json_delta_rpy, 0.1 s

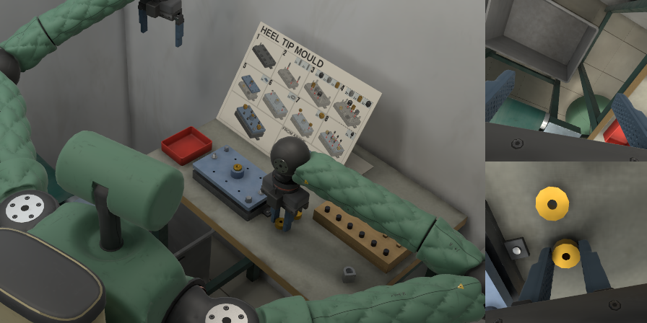R 517 -118 22, -1 0 -100, -24 -97 0, 29. L 797 453 188, 0 0 -100, 0 -100 0, 110. Camera -594 -631 1283, 65 37 -66, 54 -84 6

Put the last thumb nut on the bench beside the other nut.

{"right": {"position": {"x": 0.4, "y": -0.2, "z": -2.1}, "grip": 0.18}}
